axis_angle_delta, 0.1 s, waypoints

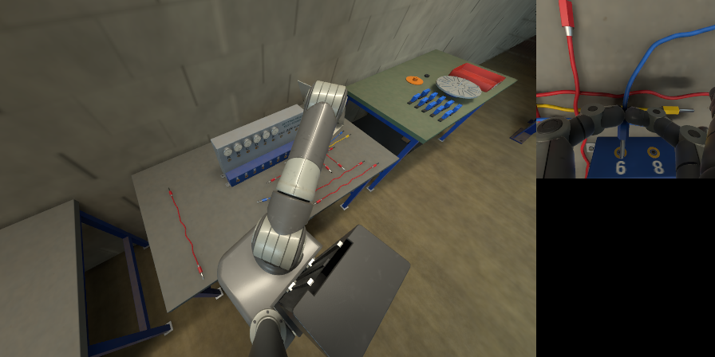R 333 -573 849, 4 3 -100, 21 98 4, 0, tips 0 -14 158, 30 111 168, 0 9 161, -30 110 168. Base. Head -44 56. Camera -9 107 1699, 40 -38 -83, -70 -72 0

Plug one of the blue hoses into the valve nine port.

position: 0.9 -0.6 -1.3; rotation: -0.48 -0.51 -0.71 0.7; thumb: 0.0 1.2 -0.7; index: 0.0 -0.3 0.1; middle: 0.0 -1.9 -1.2; ring: 0.0 -0.1 0.1
base: 0.0 0.0 -0.1
head: 0.3 0.0
